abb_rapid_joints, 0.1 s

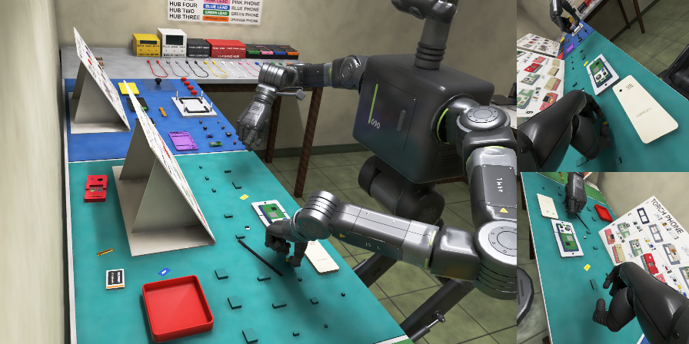R joints 5 71 -4 139 71 -67 9, 329 -245 99, 0 0 -100, 76 65 0, 11, tips 17 28 107, 17 66 108, 6 43 74, -10 40 66, -21 39 59. L joints 67 54 -81 108 97 -55 -45, 389 139 8, 0 1 -100, 0 100 1, 5, tips 17 -33 106, 18 -61 108, 6 -44 74, -9 -40 66, -21 -39 59. Torso joints 281. Base. Camera 815 792 634, -39 -79 -47, -92 38 12
T_ROB_R: MoveAbsJ [5.5,71.2,-4.3,139.3,70.6,-66.6,9.2], vmax, fine, tool0;
T_ROB_R: g_MoveTo 11.0;
T_ROB_R: Set_thumb [17.4,28.5,106.7];
T_ROB_R: Set_index [17.3,65.7,108.3];
T_ROB_R: Set_middle [6.4,43.3,73.9];
T_ROB_R: Set_ring [-9.9,40.0,65.9];
T_ROB_R: Set_little [-21.4,38.7,59.5];
T_ROB_L: MoveAbsJ [66.7,53.6,-81.0,108.1,96.9,-54.8,-45.4], vmax, fine, tool0;
T_ROB_L: g_MoveTo 4.9;
T_ROB_L: Set_thumb [17.3,-32.7,106.3];
T_ROB_L: Set_index [17.9,-61.4,108.0];
T_ROB_L: Set_middle [6.1,-43.6,73.8];
T_ROB_L: Set_ring [-9.5,-40.0,66.4];
T_ROB_L: Set_little [-21.2,-39.2,59.4];
Set_torso [280.5];
Set_base [0.0,0.0,0.0];

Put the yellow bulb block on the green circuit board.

T_ROB_R: g_MoveTo 10.7;
T_ROB_R: Set_thumb [17.3,28.2,106.8];
T_ROB_R: Set_index [17.1,65.6,108.2];
T_ROB_R: Set_middle [6.4,43.3,73.7];
T_ROB_R: Set_ring [-9.9,40.1,65.3];
T_ROB_R: Set_little [-21.2,38.7,59.5];
T_ROB_L: MoveAbsJ [66.4,53.6,-81.0,107.9,96.8,-54.6,-45.6], vmax, fine, tool0;
T_ROB_L: g_MoveTo 4.8;
T_ROB_L: Set_thumb [16.8,-33.2,106.3];
T_ROB_L: Set_index [17.8,-61.7,107.4];
T_ROB_L: Set_middle [5.9,-43.7,73.7];
T_ROB_L: Set_ring [-9.5,-40.1,66.4];
T_ROB_L: Set_little [-21.1,-39.1,59.2];
